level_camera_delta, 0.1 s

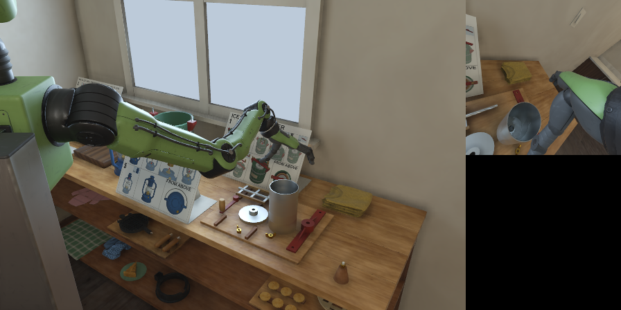R 172 637 1174, 0 100 0, 100 0 3, 96, tips 15 -36 106, 21 130 107, 4 130 108, -13 131 105. Base. Camera 918, -1 46 89, 100 2 0

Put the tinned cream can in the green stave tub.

R500501500t500500500i500500500m500500500r500500500 B500500500
